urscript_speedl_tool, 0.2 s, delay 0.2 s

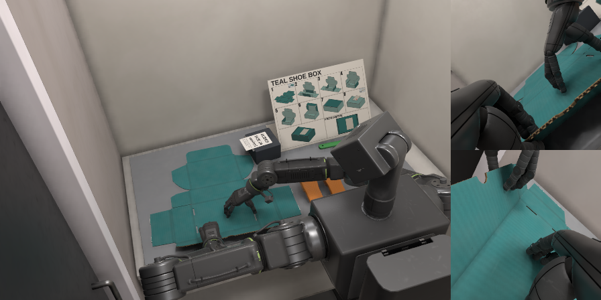R -48 1177 964, -2 100 0, -99 -2 -11, 81, tips 13 -10 103, 17 89 104, 3 90 105, -11 90 102, -23 88 86. L -140 1150 856, -9 89 46, 18 47 -87, 6, tips 13 -20 104, 17 -35 102, 4 -42 104, -10 -42 102, -24 -44 92. Base. Camera 1203, -6 67 74, 100 9 0

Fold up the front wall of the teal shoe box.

speedl(in_tool([0.000, 0.000, 0.000, 0.00, 0.00, 0.00]), a=5) # right
rq_move(0) # right
set_thumb([0.000, 0.000, 0.000]) # right
set_index([0.000, 0.000, 0.000]) # right
set_middle([0.000, 0.000, 0.000]) # right
set_ring([0.000, 0.000, 0.000]) # right
set_little([0.000, 0.000, 0.000]) # right
speedl(in_tool([0.000, 0.000, 0.000, 0.00, 0.00, 0.00]), a=5) # left
rq_move(255) # left
set_thumb([0.002, -0.017, -0.008]) # left
set_index([-0.006, 0.022, -0.014]) # left
set_middle([0.004, 0.027, -0.002]) # left
set_ring([0.000, 0.000, 0.000]) # left
set_little([0.000, 0.000, 0.000]) # left
set_base([0.000, 0.000, 0.00])
